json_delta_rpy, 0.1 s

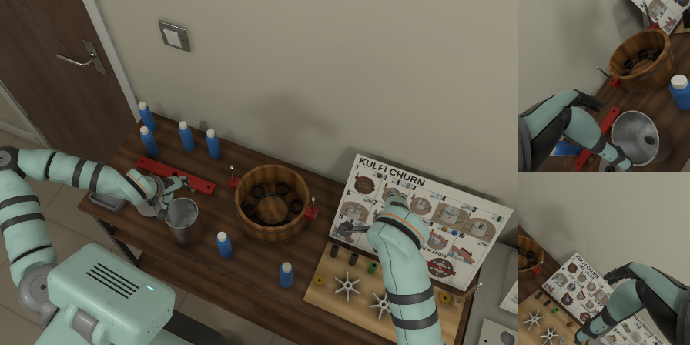R 442 -357 524, 0 0 -100, 100 0 0, 81, tips 13 -10 103, 18 89 104, 3 89 105. L 430 176 216, -8 2 -100, -98 18 8, 81, tips 13 10 103, 18 -89 104, 3 -90 105. Base. Camera 24 -319 1352, 44 25 -86, 43 -90 -4

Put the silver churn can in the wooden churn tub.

{"left": {"position": {"x": -0.5, "y": 0.8, "z": -12.5}, "rotation": {"roll": 0.0, "pitch": 0.4, "yaw": -0.2}}}
